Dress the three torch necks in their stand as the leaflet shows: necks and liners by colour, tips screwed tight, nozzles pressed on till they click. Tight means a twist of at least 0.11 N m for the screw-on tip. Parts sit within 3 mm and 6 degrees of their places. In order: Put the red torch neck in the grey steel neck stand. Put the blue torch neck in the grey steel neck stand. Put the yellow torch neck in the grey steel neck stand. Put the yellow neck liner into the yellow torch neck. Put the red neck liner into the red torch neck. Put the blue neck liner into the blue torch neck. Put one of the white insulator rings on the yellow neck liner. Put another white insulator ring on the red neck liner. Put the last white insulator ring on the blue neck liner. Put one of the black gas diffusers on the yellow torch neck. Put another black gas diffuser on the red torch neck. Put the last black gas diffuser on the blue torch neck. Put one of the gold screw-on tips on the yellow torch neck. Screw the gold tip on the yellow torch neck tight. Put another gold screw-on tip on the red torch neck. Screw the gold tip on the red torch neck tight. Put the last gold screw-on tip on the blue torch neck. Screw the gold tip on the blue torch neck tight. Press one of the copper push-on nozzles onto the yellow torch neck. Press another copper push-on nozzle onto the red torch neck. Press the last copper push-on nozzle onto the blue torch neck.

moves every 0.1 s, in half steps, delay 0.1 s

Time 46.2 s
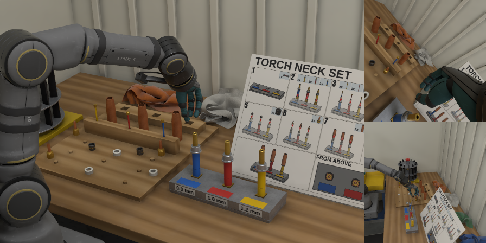C526 R495653581500600500544500590018t513524604i518555606m504556605e428587507

R385508603500506500500
R385510603
R383510603501506502500
R383510603
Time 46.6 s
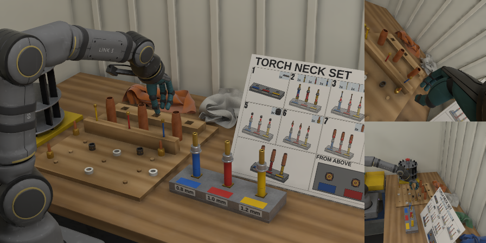C526 R477654596500600499546500589019t513524605i518555605m504556605e425587509

R384510605502506499500
R385512603
R386512604502504499500
R385512603
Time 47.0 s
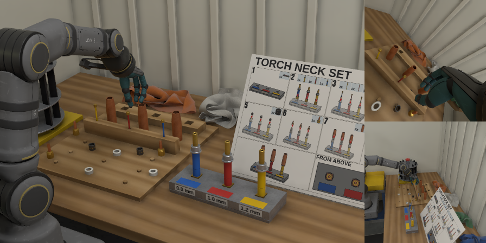C526 R460656612501600499548500588019t513524605i518555605m504556605e427588516

R385512603501504502500
R389512600
R395510594502504499500
R412510579
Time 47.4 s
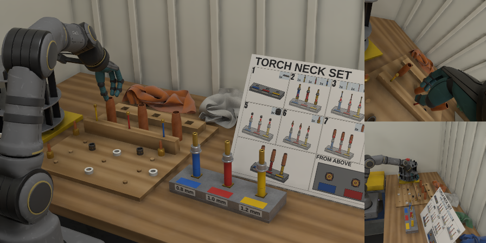C526 R443658627500600499550501587019t513524605i518555605m504556605e428592527

R432508561
R456504537
hold
hold
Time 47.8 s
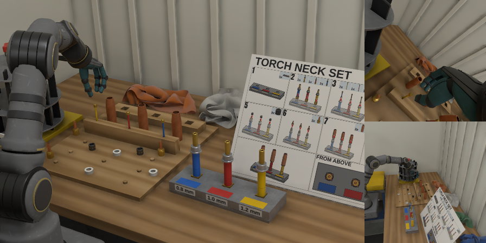C526 R434659635501600500550500586019t513524605i518555605m504556605e426596534

R501500502
hold
hold
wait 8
R503516497
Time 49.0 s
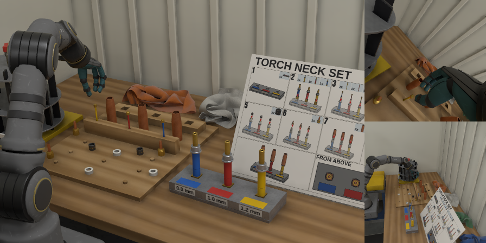C526 R434659635501600500550500586019t513524605i518555605m504556605e426596534

R503534497
R503546497499500502500
R501548498
R501542498
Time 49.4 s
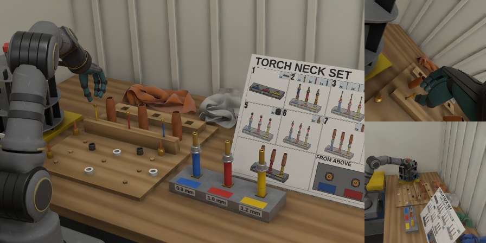C526 R434664635500600500550500586019t513524605i518555605m504556605e426597535

R502534499e508506508
R502524499
hold
R502504499
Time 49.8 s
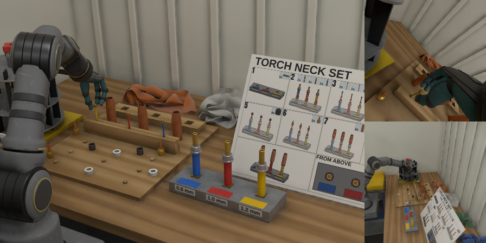C526 R434669635500600499550501586019t513524605i518555605m504556605e427597536

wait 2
Rt499503500i501498500m500498500
Rm500497499
hold
Rt500504500i500498500m500497499
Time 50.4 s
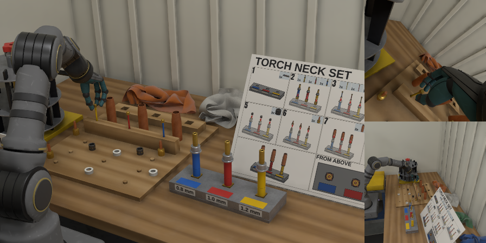C526 R434669635500600500550501586015t512526605i519553605m504553605e427597536

Rt501504500i500498500
Rt501504500i500498500m500498500
Rt501504499i500497499m500498499
Rt501505499i499497499m500498499
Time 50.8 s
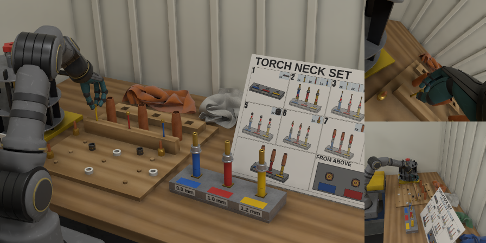C526 R434669635500600500550501586009t513530605i519551605m504551604e427597536

Rt501505499i499497499m500498499
Rm500498500
Rt500505499
Ri500498500m500498500
Rt499505499m500498500
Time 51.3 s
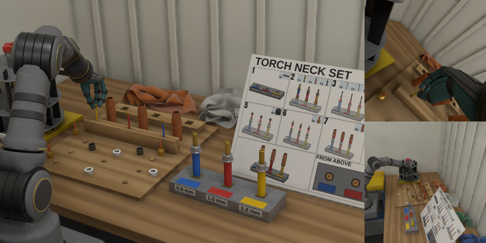C526 R434669635500600500550501586003t513533604i518550605m504549604e427597536

Rt500506498m500497499
R502496499
R502482499t500506498m500497498
R502462499
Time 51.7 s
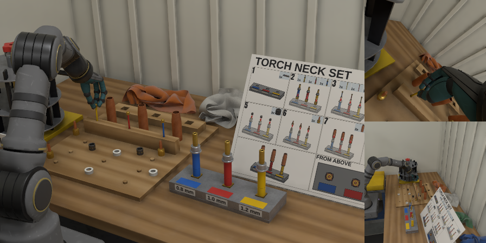C526 R434669635500600500550501586002t513534604i518549605m504547603e427597536

R504432499
R512410490
R537408469
R565418442
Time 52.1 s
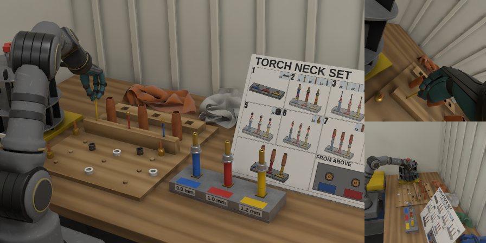C526 R434659634500600500550500586001t513534604i518550605m503547603e427595533

R590436421
R603450409
R609458405
R612462402
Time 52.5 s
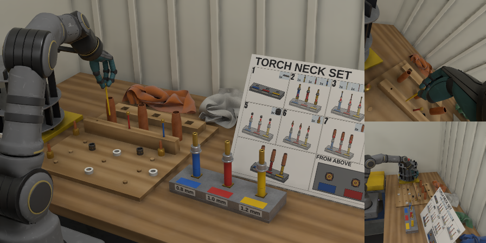C526 R447649623500600500550500587001t513535604i518550605m503547602e427590520

R612464402
R612464402
R612466402
R612466402
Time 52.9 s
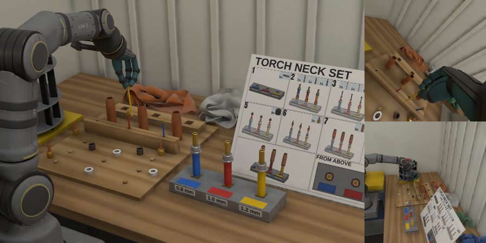C526 R464644608500600500550500586001t513535604i518550605m503546602e424587511

R614468402
R614470402
R614470402
R611472400
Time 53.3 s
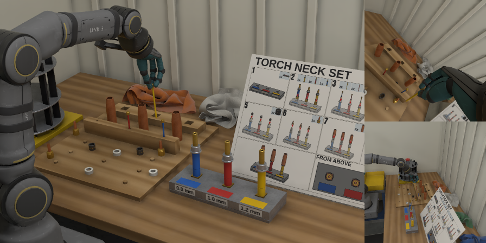C526 R481639594499600500550500586001t513535604i518550605m503546602e423587507

R611472400
R612472402
R614474402
R614474402
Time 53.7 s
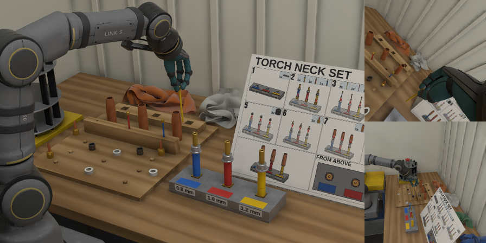C526 R496635580499600500550500586001t513535604i518550605m503546602e425587506

R614476402
R614478402
R614480402
R611482400
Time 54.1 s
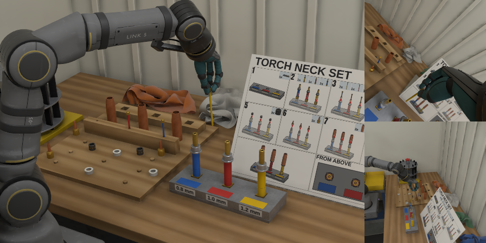C526 R513631566499600500550501586001t513535604i518550605m503546602e433588507

R608486403
R603490409
R585500426
R565508442
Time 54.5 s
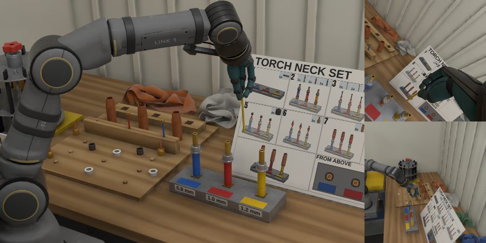C526 R531629549499600500550501587001t513535604i518550605m503546602e447593508

R540510466
R520506482
hold
hold
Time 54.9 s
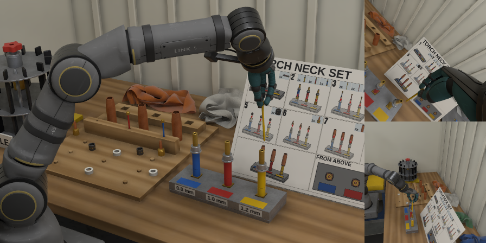C526 R538630543499600500550501586001t513535604i518550605m503546602e452596507

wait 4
R499500502
hold
hold
hold
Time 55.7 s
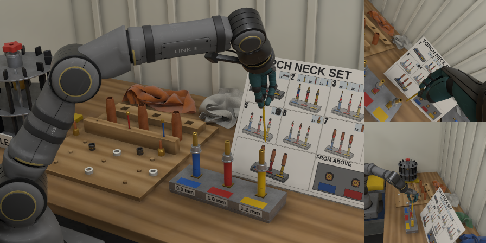C526 R538630543500600500550501586001t513535604i518550605m503546602e451595507

R501498502
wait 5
R500502500502500501500
R499504498507500504500
R501506496512500507500
R500506494517500510500
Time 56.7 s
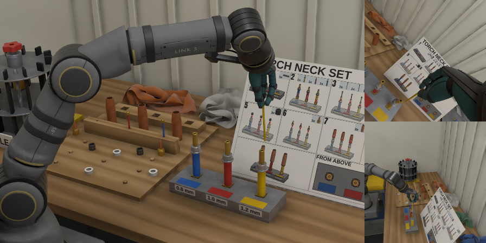C526 R538630543499600501550500586001t513535604i518550605m503546602e451596507

R501508496515500508500
R501512496510500507500
R499514498
R500516500
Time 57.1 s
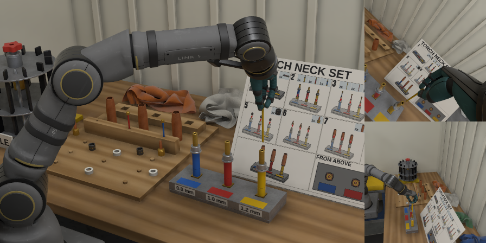C526 R538631543495600508550496586001t513535604i518550605m503546602e453596506

R500516500
R500516500
R500514500
R501514502
